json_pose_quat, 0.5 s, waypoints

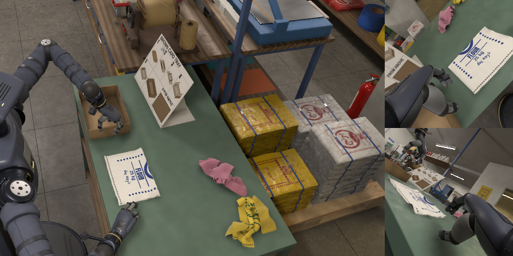R 447 -213 880, 55 53 -64, 46 45 76, 45, tips 16 17 125, 23 77 126, 6 77 125, -10 40 66, -22 39 60. L 445 160 986, -21 0 -98, -94 26 20, 46, tips 15 -16 125, 24 -77 126, 7 -77 125, -10 -40 66, -22 -40 59. Base. Camera 226 -1037 2270, 33 62 -72, 93 -36 11
{"right": {"position": [0.447, -0.213, 0.880], "rotation": [0.164, 0.352, 0.836, 0.388], "gripper": 0.045, "thumb": [0.016, 0.017, 0.125], "index": [0.023, 0.077, 0.126], "middle": [0.006, 0.077, 0.125], "ring": [-0.010, 0.040, 0.066], "little": [-0.022, 0.039, 0.060]}, "left": {"position": [0.445, 0.160, 0.986], "rotation": [0.083, 0.603, -0.791, -0.065], "gripper": 0.046, "thumb": [0.015, -0.016, 0.125], "index": [0.024, -0.077, 0.126], "middle": [0.007, -0.077, 0.125], "ring": [-0.010, -0.040, 0.066], "little": [-0.022, -0.040, 0.059]}, "base": [0.000, 0.000, 0.000]}

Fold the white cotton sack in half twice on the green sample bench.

{"right": {"position": [0.446, -0.199, 0.890], "rotation": [0.144, 0.325, 0.864, 0.357], "gripper": 0.070, "thumb": [0.015, 0.004, 0.125], "index": [0.023, 0.089, 0.126], "middle": [0.006, 0.089, 0.126], "ring": [-0.010, 0.041, 0.065]}, "left": {"position": [0.461, 0.144, 0.981], "rotation": [0.070, 0.550, -0.830, -0.060], "gripper": 0.070, "thumb": [0.015, -0.004, 0.125], "index": [0.024, -0.089, 0.126], "middle": [0.007, -0.090, 0.126], "little": [-0.021, -0.040, 0.058]}}
